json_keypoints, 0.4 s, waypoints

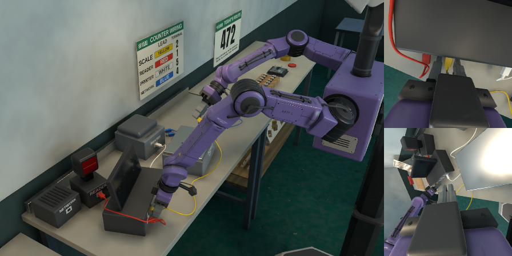R 593 188 249, 28 67 -69, -2 -71 -70, 3. L 538 546 47, 31 11 -94, 36 -93 0, 30. Base. Camera -75 1326 992, 44 -73 -52, -85 -52 1
{"right": {"points": [559.2, 107.6, 330.9, 592.8, 196.7, 256.8, 592.4, 180.0, 240.3]}, "left": {"points": [500.8, 532.0, 160.2, 546.7, 522.4, 47.0, 528.7, 569.0, 46.8]}, "base": [0.0, 0.0, 0.000]}

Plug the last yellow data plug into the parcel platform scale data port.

{"right": {"points": [559.7, 107.4, 329.9, 592.9, 195.6, 255.0, 592.6, 181.1, 240.6]}, "left": {"points": [496.4, 530.2, 211.5, 542.4, 520.7, 98.2, 524.4, 567.3, 98.1]}, "base": [-0.7, 0.0, 0.000]}
